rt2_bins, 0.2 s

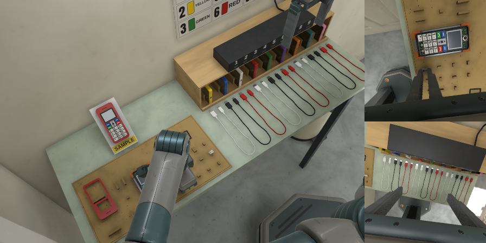R 514 -93 276, 0 0 -100, 0 -100 0, 128. L 452 420 23, 0 0 -100, 100 -9 0, 13. Base. Camera 155 559 904, 46 -27 -85, -60 -80 -7

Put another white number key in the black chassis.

0 128 128 128 128 128 128 0 128 128 129 128 128 128 236 128 128 128
